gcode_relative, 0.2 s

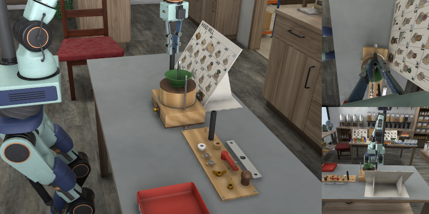R 546 22 1047, 0 -1 -100, 94 35 -1, 19. Base. Camera 146 -1240 1521, 24 84 -49, 97 -26 2

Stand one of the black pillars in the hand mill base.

G91 G1 X-0.3 Y-0.1 Z-36.4 A0.0 B0.0 C0.0 S0.0
